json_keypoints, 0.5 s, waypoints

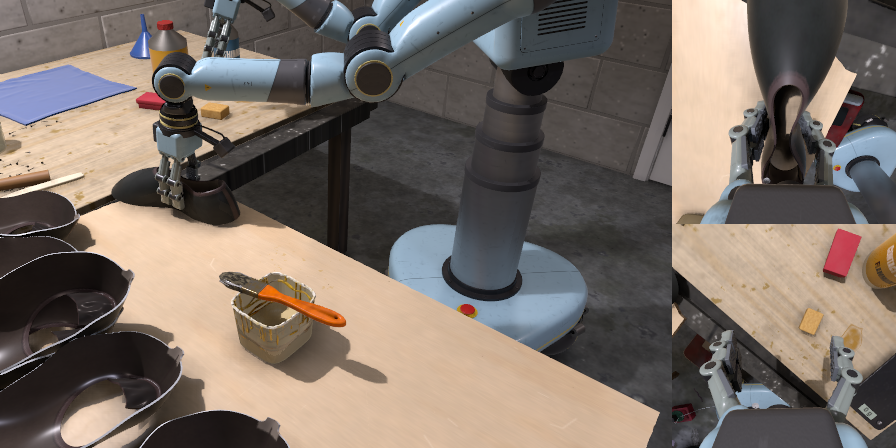R 634 -242 166, 34 0 -94, 0 -100 0, 104. L 674 146 27, 10 -5 -99, -54 -84 -1, 41. Camera 490 1099 583, -9 -83 -55, -100 10 2
{"right": {"points": [593.0, -242.2, 279.1, 634.2, -179.9, 166.5, 633.8, -303.9, 166.1]}, "left": {"points": [663.0, 152.7, 146.7, 658.1, 120.6, 27.2, 690.7, 171.7, 27.6]}}

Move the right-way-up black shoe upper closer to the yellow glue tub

{"right": {"points": [593.5, -242.2, 287.4, 634.6, -179.9, 174.8, 634.3, -303.8, 174.4]}, "left": {"points": [662.4, 152.0, 154.4, 660.6, 124.3, 35.0, 687.8, 167.2, 35.4]}}
